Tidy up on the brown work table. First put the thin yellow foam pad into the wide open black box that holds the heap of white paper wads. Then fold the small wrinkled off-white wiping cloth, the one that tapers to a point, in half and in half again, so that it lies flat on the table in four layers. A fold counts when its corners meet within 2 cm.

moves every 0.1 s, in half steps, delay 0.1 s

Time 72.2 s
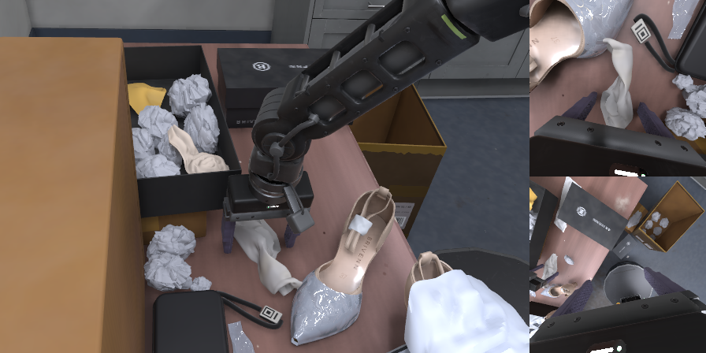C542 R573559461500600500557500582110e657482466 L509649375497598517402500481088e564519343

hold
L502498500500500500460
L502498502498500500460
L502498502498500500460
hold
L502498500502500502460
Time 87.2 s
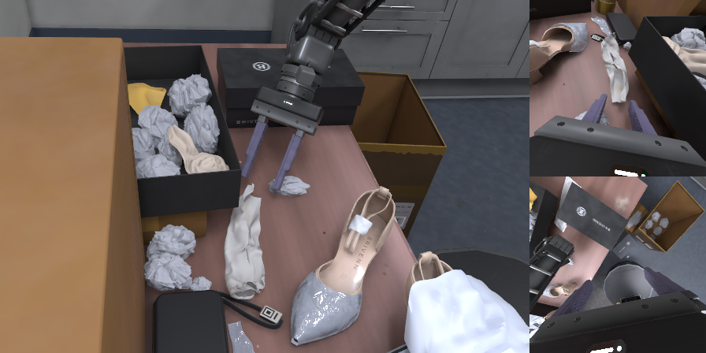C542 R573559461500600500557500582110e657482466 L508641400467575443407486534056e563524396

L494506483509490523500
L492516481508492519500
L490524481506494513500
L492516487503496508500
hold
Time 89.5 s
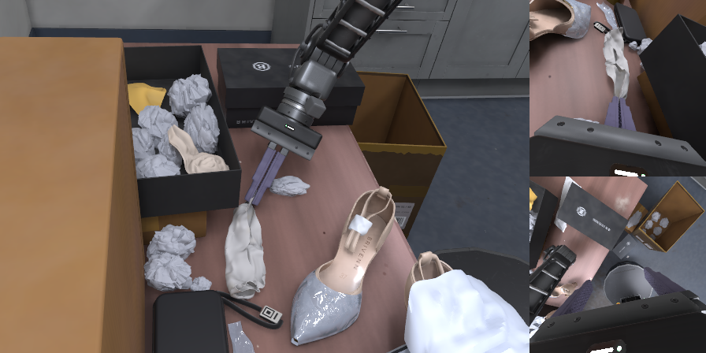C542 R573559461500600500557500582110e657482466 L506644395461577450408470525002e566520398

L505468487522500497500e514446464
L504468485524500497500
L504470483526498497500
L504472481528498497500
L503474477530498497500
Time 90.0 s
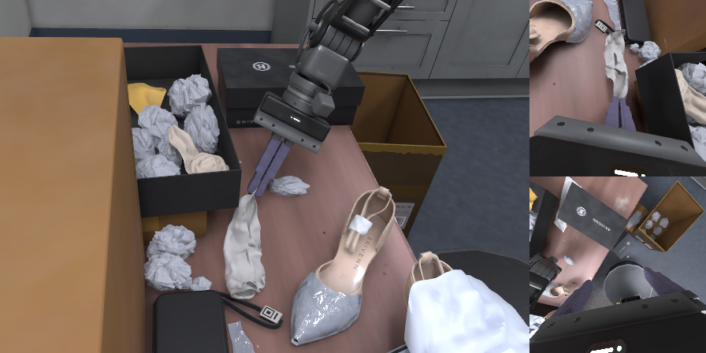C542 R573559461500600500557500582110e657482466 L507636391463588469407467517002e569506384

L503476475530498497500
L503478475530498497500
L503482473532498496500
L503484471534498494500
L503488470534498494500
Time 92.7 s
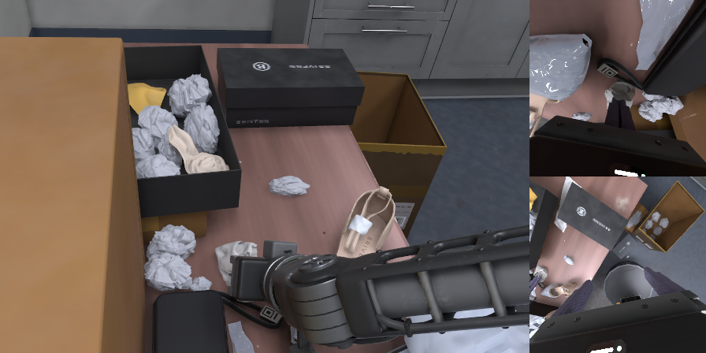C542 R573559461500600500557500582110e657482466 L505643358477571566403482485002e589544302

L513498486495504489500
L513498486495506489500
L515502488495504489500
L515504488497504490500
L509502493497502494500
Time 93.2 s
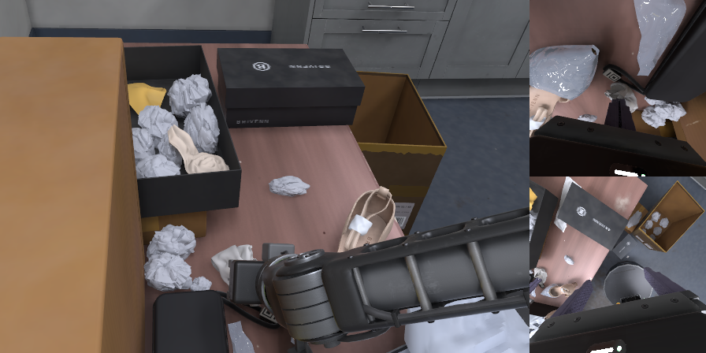C542 R573559461500600500557500582110e657482466 L509644355487576564401492490002e585541305

hold
L502496500
hold
L502494500
L502480500
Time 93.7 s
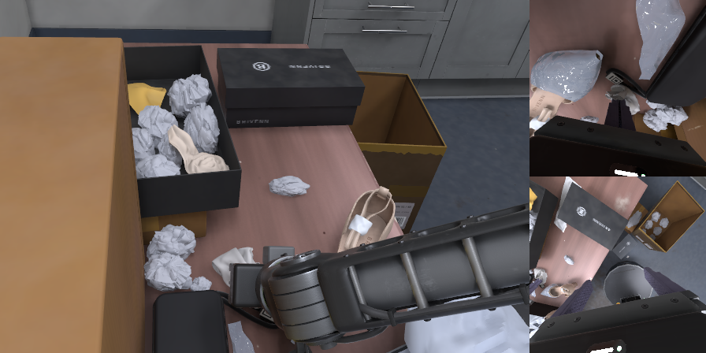C542 R573559461500600500557500582110e657482466 L509644354488577563401493490002e585541305

L502464498502500500500
L504466496504494500500
L503476494506488499500
L503482494508488501500
L503484492506488501500
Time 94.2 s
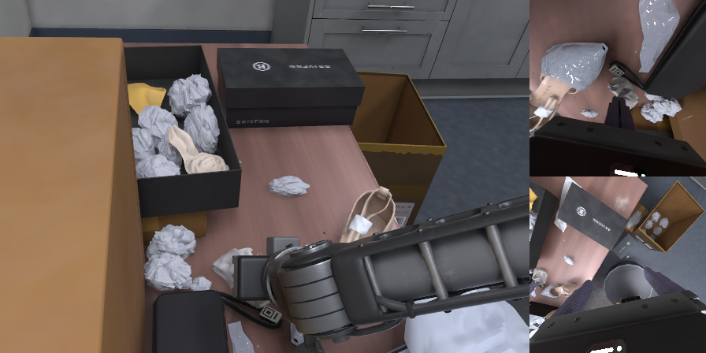C542 R573559461500600500557500582110e657482466 L509637353485575565401494484002e589536304

L504490496504492502500
hold
hold
hold
L502498500
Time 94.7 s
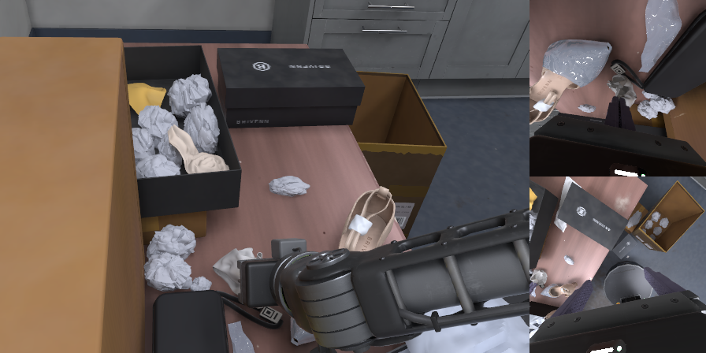C542 R573559461500600500557500582110e657482466 L509635352481573566402493480002e590536303

L502500500
L507508507496494496500
L512516515491488493500
L514518517489486493500
L512520515491488493500e497486506
L509524509493492495500
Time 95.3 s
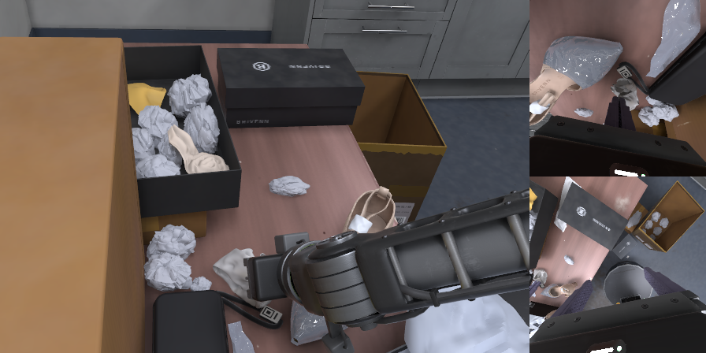C542 R573559461500600500557500582110e657482466 L512641356479578559405497470002e589532304

L507524505
L504514504
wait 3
L502498502500500500528
hold
hold
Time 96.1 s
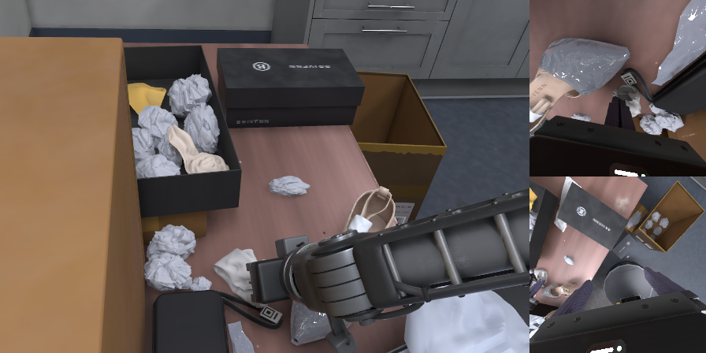C542 R573559461500600500557500582110e657482466 L512644356479579558405497470002e588534305

hold
hold
hold
hold
hold
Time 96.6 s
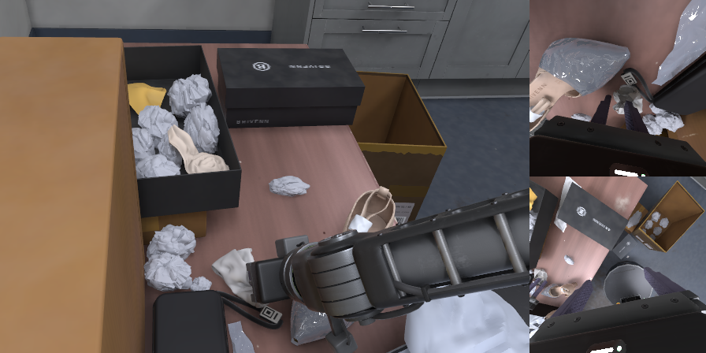C542 R573559461500600500557500582110e657482466 L512644356479579558405497470030e588534305

hold
L502496500
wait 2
L504488496
L507474489
L507464487
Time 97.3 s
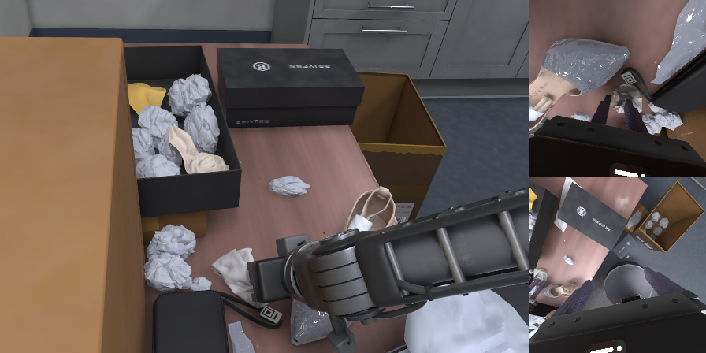C542 R573559461500600500557500582110e657482466 L513640355479579558405497470030e589531305

L501462488498502500500
L497464490492506497500
L493464491483510494500
L489462491477514493500
L487460491475514491500
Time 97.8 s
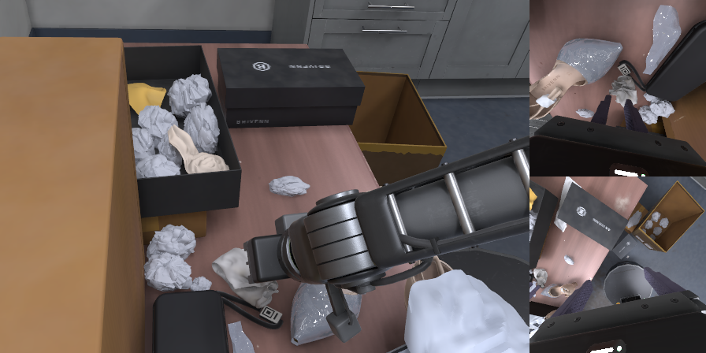C542 R573559461500600500557500582110e657482466 L511631352486586550403498477030e587521311

L487460493477512493500
L489466493479512494500
L495478494485508496500
L500490498
hold
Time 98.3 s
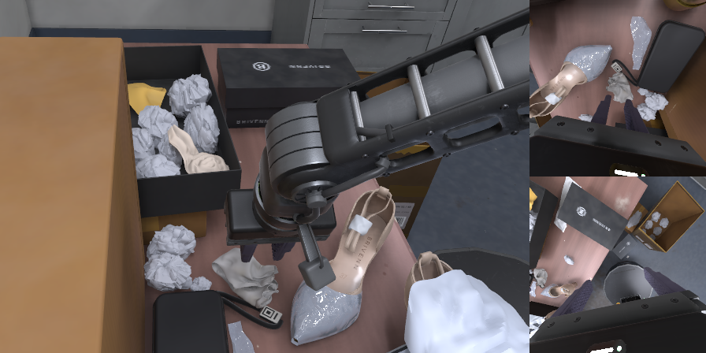C542 R573559461500600500557500582110e657482466 L508625350494593537401500485030e582514319

hold
hold
L495504511494492497486
L486514520487484495500
L481518526483478494500e470500534
L481520526479474492500e466500540
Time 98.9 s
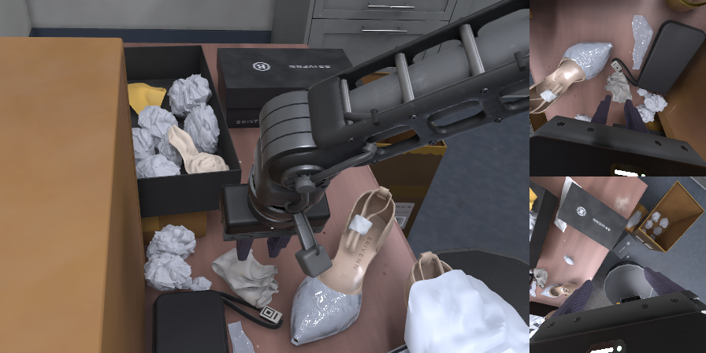C542 R573559461500600500557500582110e657482466 L505628354494596529403502475030e578514324

L479520529477474495500
L479520529479474494500
L481520526479474492500
L482520522479476494500
L486524520485484496500
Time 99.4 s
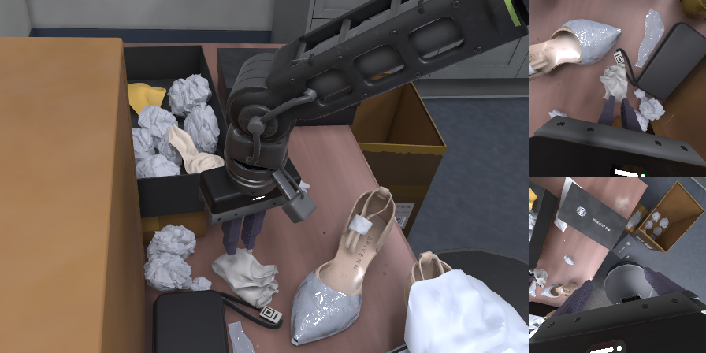C542 R573559461500600500557500582110e657482466 L500633360496599510411502454016e568516337

L488528517492490499500
L491532513
L495534509
L498534504498500500500
L500530504
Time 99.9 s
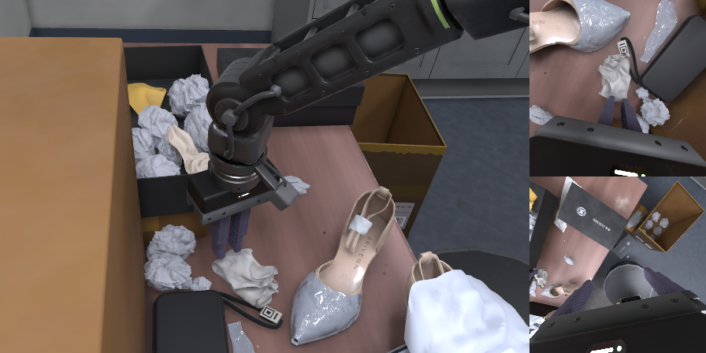C542 R573559461500600500557500582110e657482466 L497643364498600504415500448016e562523342

L498528504
L498526504
L500514502
hold
hold
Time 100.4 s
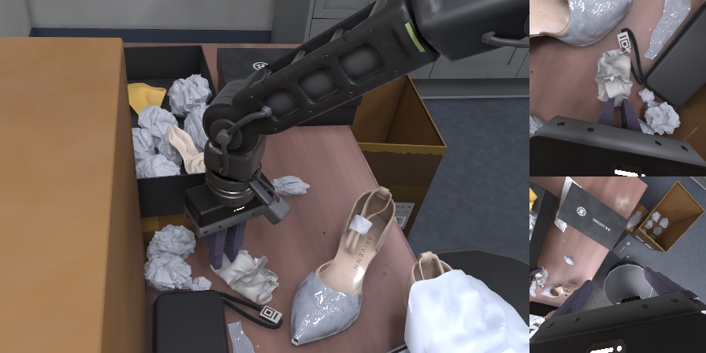C542 R573559461500600500557500582110e657482466 L496648365497600504415500448016e561526343

hold
L504504500
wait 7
L504480500
L506458499e515476488
L507446495502502502500
L511448489504504502500
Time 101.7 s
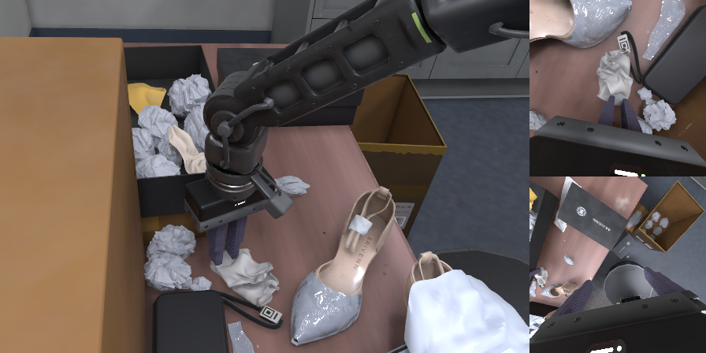C542 R573559461500600500557500582110e657482466 L496643365497600504415500448016e563521341

L512456484510510503500
L516466482517518506500
L521472475519522508500
L523472473519522508500
L525472471521522508500
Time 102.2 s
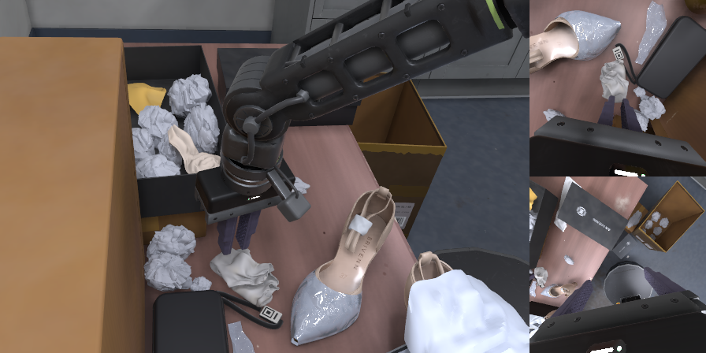C542 R573559461500600500557500582110e657482466 L501632358493598519407501463016e573515330

L523472471521522508500
L520478478517518506500
L516484484513514505500
L509490493
L504496498502502500500
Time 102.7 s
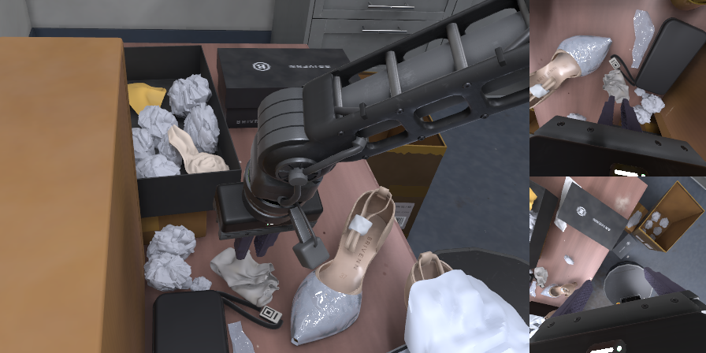C542 R573559461500600500557500582110e657482466 L505627353492594533403500476016e580514321

hold
hold
L501504506492500497496
L499512512481500496500
L498516518473500495500
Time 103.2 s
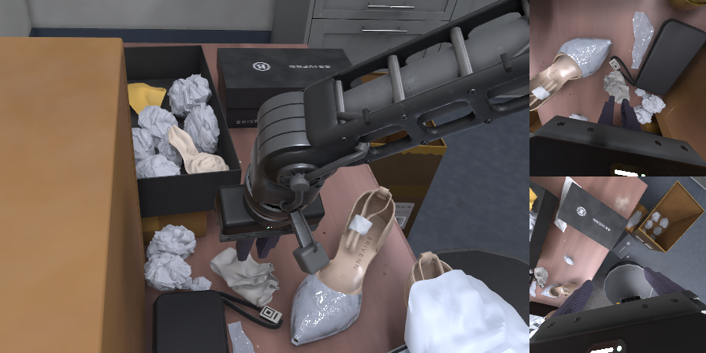C542 R573559461500600500557500582110e657482466 L505628354493595529403500477016e577514324

L498518518471500493500
L498518516469500494500
L497520512471500495500
L497524510481500496500e473518529
L499532508490500499500e479526512
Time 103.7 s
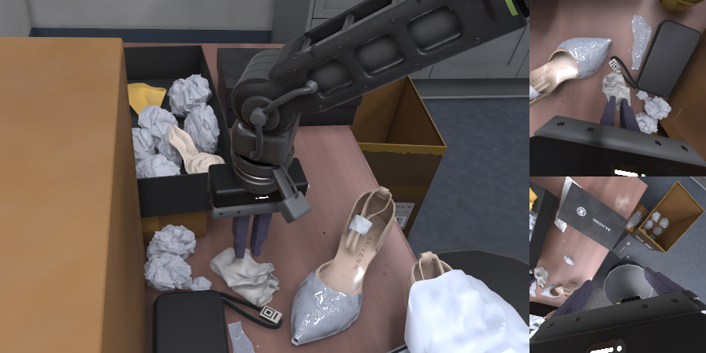C542 R573559461500600500557500582110e657482466 L504635358500600503403500477012e569515336

L502536504496500500500e483524506
L502534502
L502532500
L502532502
L502528500
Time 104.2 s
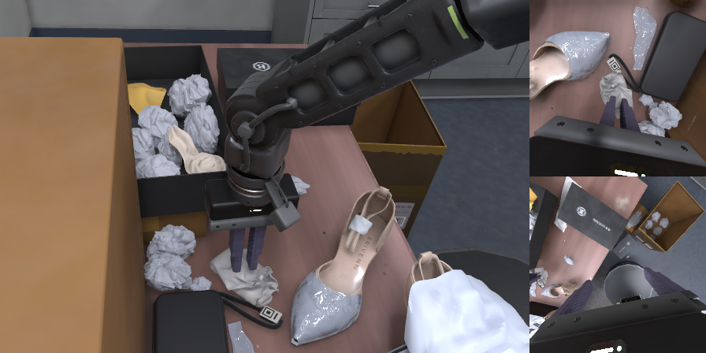C542 R573559461500600500557500582110e657482466 L504645359500600502403500477012e565521338

L502524500
L502514500
L502502502
L502480500
L504460500
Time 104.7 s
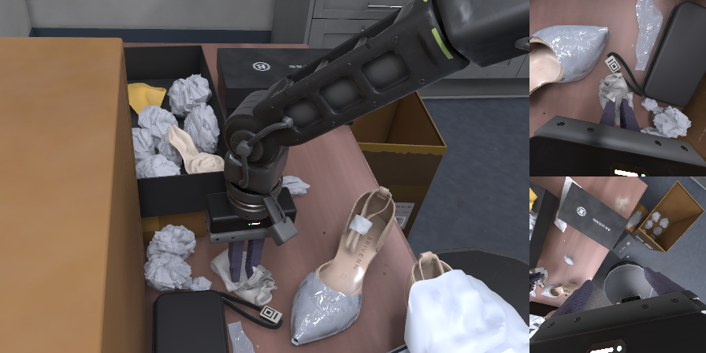C542 R573559461500600500557500582110e657482466 L503647359499600502403500477012e564522338

L504446498
L505446493502500500500
L507458489512504501500e525484471
L507468489521508504500e529496452
L506472485527508505500e532500448
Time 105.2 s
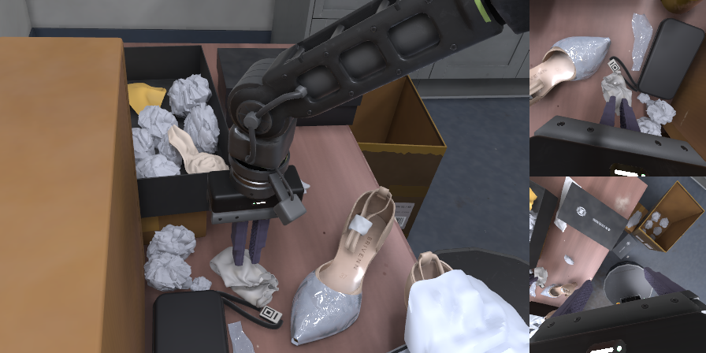C542 R573559461500600500557500582110e657482466 L504636357499600507402500479012e571516332

L508470483529510505500
L508470481527510505500
L508472481527510503500
L506478485523508503500
L505482489516504502500
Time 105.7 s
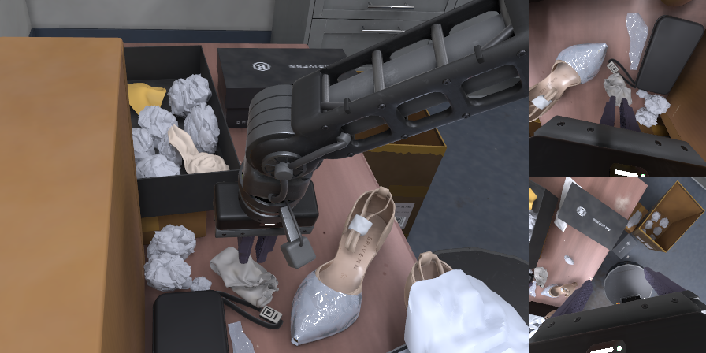C542 R573559461500600500557500582110e657482466 L506628352496594533401500489012e579517320

L504490496508502501500
L502496500
hold
hold
L506500499498492500540
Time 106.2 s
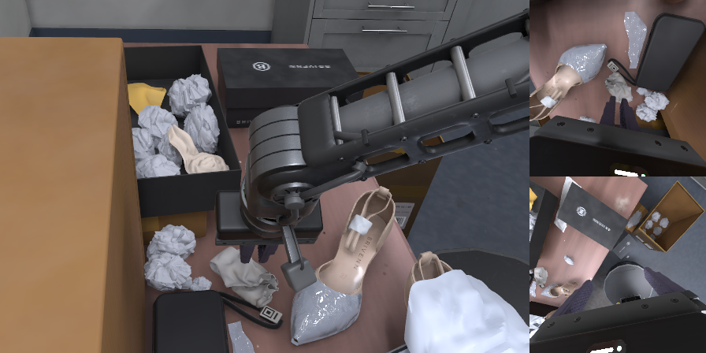C542 R573559461500600500557500582110e657482466 L506627351496593537401500490012e580518319

L506502501492482501540
L508502503490478503540
L509502505488476503540
L508504503488474501533
L508504503488474501500
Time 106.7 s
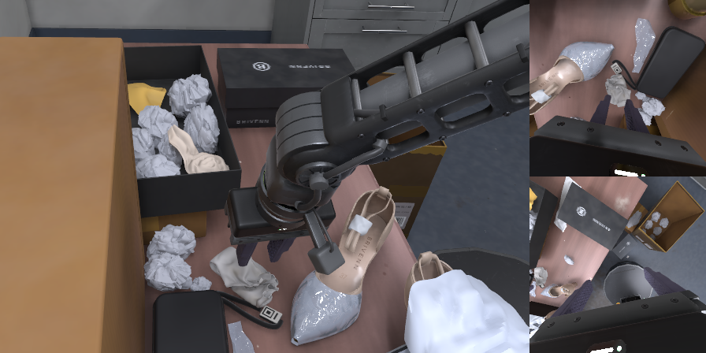C542 R573559461500600500557500582110e657482466 L508628352488596527405497469041e581510324

L508504503488474503500
L508504503486474504500
L508504503486474502500
L508504503488474501500
L508504503488474501500e494482533
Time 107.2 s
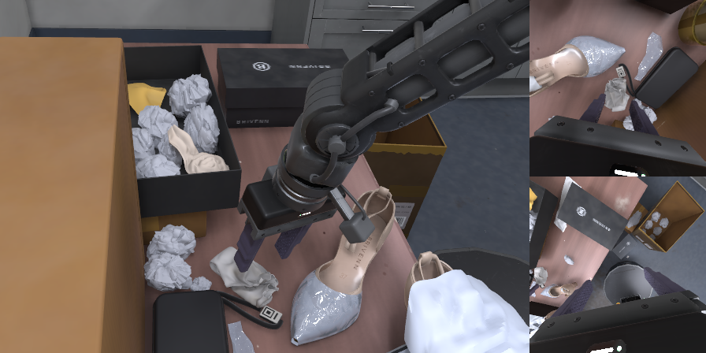C542 R573559461500600500557500582110e657482466 L509631353481598510417489445056e580503333

L508502503488474503500e492484535
L508504503488474503500
L509504505488474501500
L508504503488474501500e484488556
L510504503488474501500e483486576
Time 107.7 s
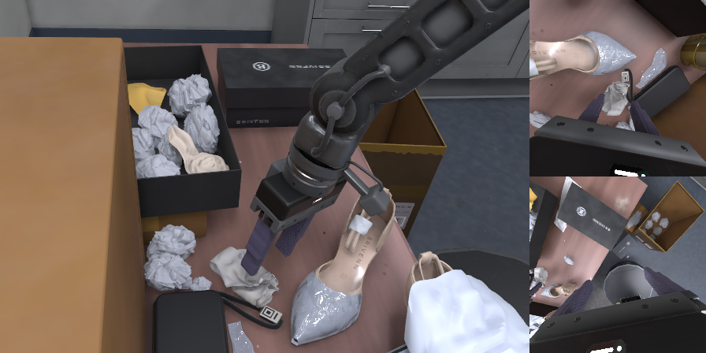C542 R573559461500600500557500582110e657482466 L511632353478597495433481428056e577499345

L511504505488476501500e483488597
L508504503488478501500e486494606
L504500502488480501500e489500596
L502498500490482503500
L502498500492488503500
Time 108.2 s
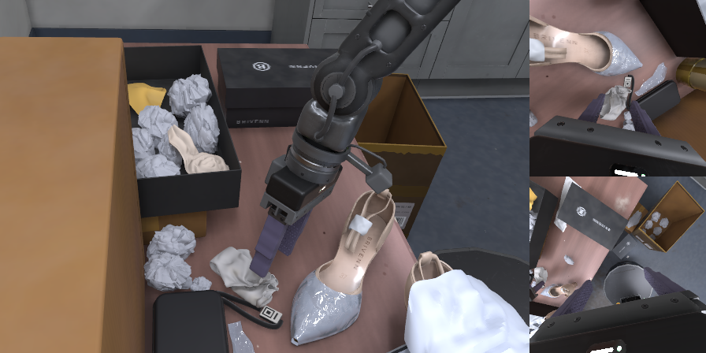C542 R573559461500600500557500582110e657482466 L512633354479596482448473419056e574497368

hold
L502498500
hold
L502498500500500500497
L500504498502504498500
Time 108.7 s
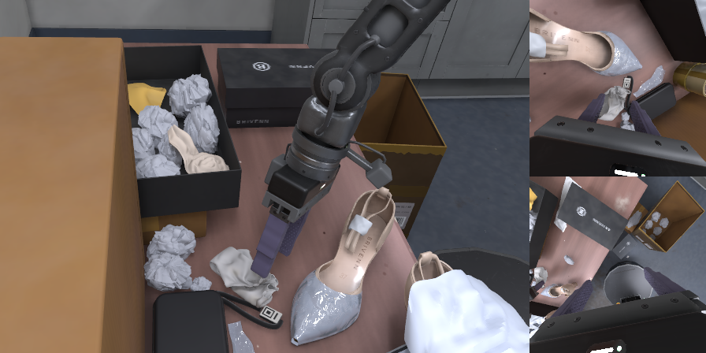C542 R573559461500600500557500582110e657482466 L512634354479596481448473419056e574498371

L495516494505508493500e484516484
L495524491507510491500
L495526491507510491500
L495524491505510493500e481524476
L495522493506508495500
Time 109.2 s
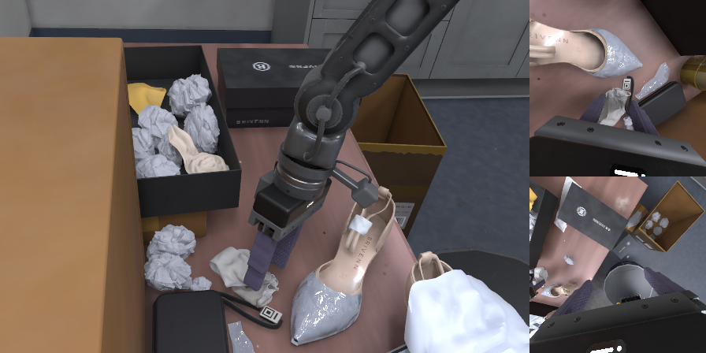C542 R573559461500600500557500582110e657482466 L510641352485598487439481423053e569503365

L498522498504506498500
L500522498
L502518500
L502506500500500500500
hold
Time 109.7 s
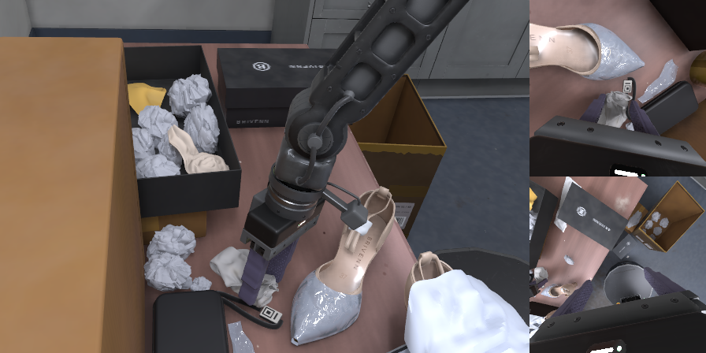C542 R573559461500600500557500582110e657482466 L510645351486598489438483424053e566507364

hold
L502498500500500500460
L502498500500500500460
L502500500500500500460
hold
L502500502500500500460
L502500502500500500490
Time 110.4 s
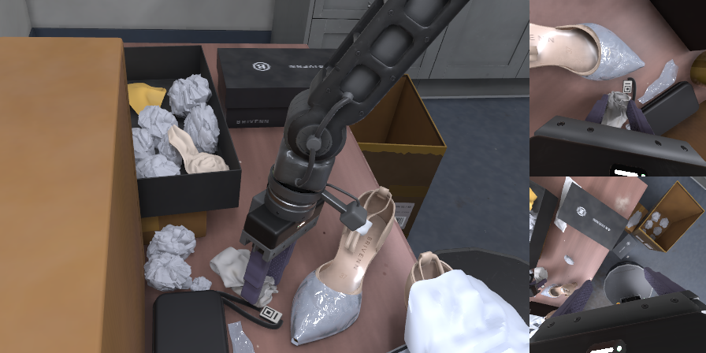C542 R573559461500600500557500582110e657482466 L510646351486598489438483424033e566508363

L502500500500500500490
L502500500500500500490
L502502500500500502494
hold
L502498502500500500493
